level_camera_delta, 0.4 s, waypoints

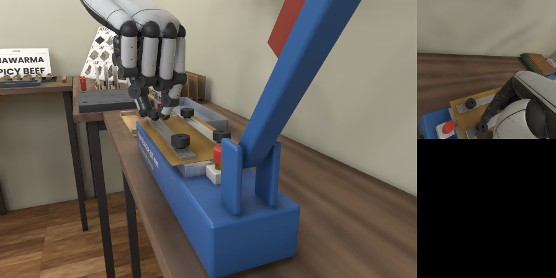R -87 101 486, 1 100 1, 86 0 -50, 5, tips 22 49 177, 23 87 178, 9 64 89, -15 61 79, -31 60 72. Base. Camera 205, 0 31 95, 100 0 0

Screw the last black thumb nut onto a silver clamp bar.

R500502500498564501495t501510497i501490497m500499501r500500500l501500500 B500500500
